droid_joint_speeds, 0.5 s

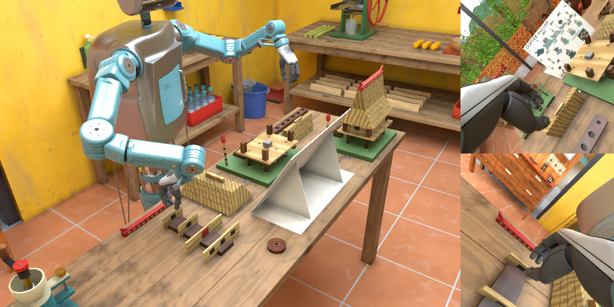R joints 30 69 -39 94 93 -106 -138, 296 -430 838, 0 0 -100, -92 39 0, 18, tips 15 30 125, 24 63 126, 6 63 126. L joints 53 46 -24 96 68 -85 -12, 547 294 1018, 0 0 -100, -79 61 0, 27, tips 16 -26 124, 24 -68 126, 6 -68 125. Torso joints 313. Base. Camera 820 -1407 1641, -27 82 -50, 96 28 -5

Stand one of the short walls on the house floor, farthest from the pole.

[-0.02, 0.00, -0.01, -0.02, -0.03, 0.02, -0.06, 0.81, 0.000, 0.000, 0.000, 0.000, 0.000, 0.000, 0.000, 0.000, 0.000, 0.00, 0.00, 0.00, 0.00, 0.00, 0.00, 0.00, 0.71, 0.000, 0.000, 0.000, 0.000, 0.000, 0.000, 0.000, 0.000, 0.000, 0.000, 0.000, 0.000, 0.000]
